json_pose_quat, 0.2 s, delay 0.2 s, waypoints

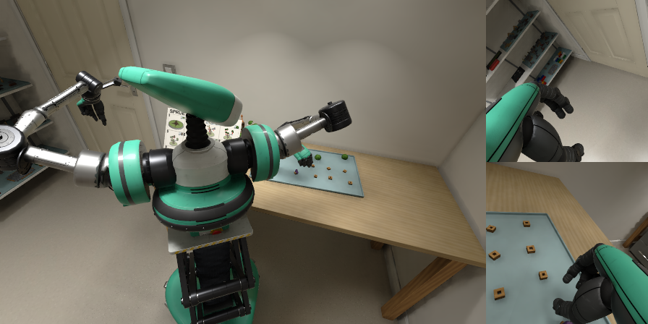R 241 -556 81, 0 -32 -95, -95 -30 10, 14, tips 15 27 125, 15 67 125, 6 44 74, -10 40 66, -21 39 60. L 475 368 331, 0 0 -100, -85 -53 0, 45, tips 15 -16 124, 24 -76 125, 6 -77 125, -10 -40 66, -21 -39 59. Base. Camera -538 44 835, 74 -24 -63, -28 -96 3
{"right": {"position": [0.241, -0.556, 0.081], "rotation": [0.132, 0.800, -0.577, 0.096], "gripper": 0.014, "thumb": [0.015, 0.027, 0.125], "index": [0.015, 0.067, 0.125], "middle": [0.006, 0.044, 0.074], "ring": [-0.010, 0.040, 0.066], "little": [-0.021, 0.039, 0.060]}, "left": {"position": [0.475, 0.368, 0.331], "rotation": [0.002, -0.875, 0.485, 0.002], "gripper": 0.045, "thumb": [0.015, -0.016, 0.124], "index": [0.024, -0.076, 0.125], "middle": [0.006, -0.077, 0.125], "ring": [-0.010, -0.040, 0.066], "little": [-0.021, -0.039, 0.059]}, "base": [0.000, 0.000, 0.000]}

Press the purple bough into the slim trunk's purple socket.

{"right": {"position": [0.247, -0.546, 0.091], "rotation": [0.103, 0.608, -0.787, 0.037], "gripper": 0.013, "index": [0.015, 0.067, 0.126], "middle": [0.006, 0.044, 0.073], "ring": [-0.010, 0.041, 0.065], "little": [-0.021, 0.039, 0.059]}, "left": {"position": [0.474, 0.369, 0.331], "rotation": [-0.001, -0.877, 0.481, 0.000], "gripper": 0.046}}
